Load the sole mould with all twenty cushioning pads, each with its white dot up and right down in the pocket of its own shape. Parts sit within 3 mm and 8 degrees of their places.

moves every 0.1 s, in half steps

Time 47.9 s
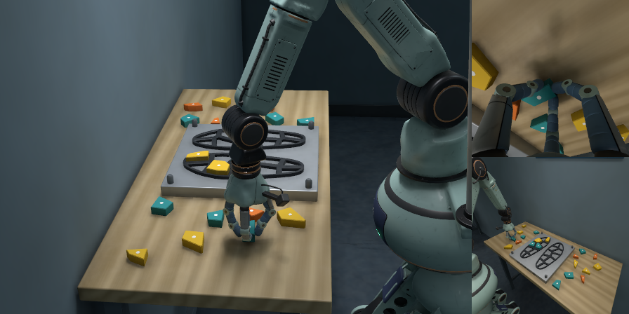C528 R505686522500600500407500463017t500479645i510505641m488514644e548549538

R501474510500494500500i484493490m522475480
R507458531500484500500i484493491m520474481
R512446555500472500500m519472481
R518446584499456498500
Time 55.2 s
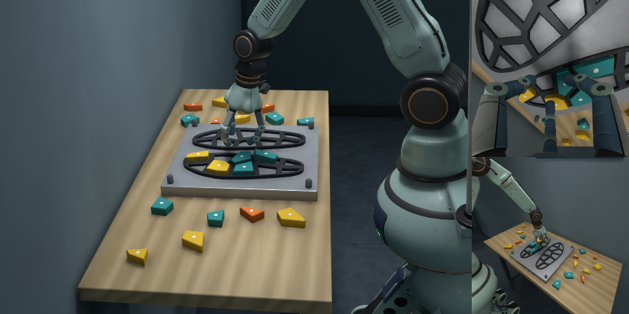C528 R500669604480598503535510407052t500466647i529517646m470517647e561542572

R500524500
R500520500
R503512497
R509506495
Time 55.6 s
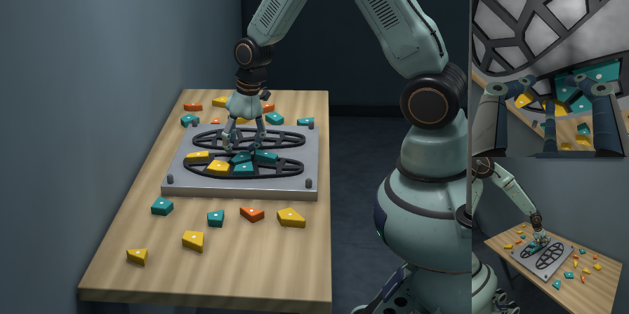C528 R500673604481598503535510407052t500466647i529517646m470517647e558543573

R511500495
R513500496
R512500497
R510500497
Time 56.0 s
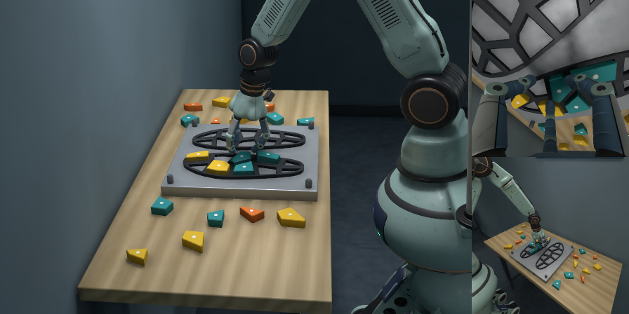C528 R502674603480598503535510407052t500466647i529517646m470517647e560543572

hold
R500498500
R492492502
R487484504
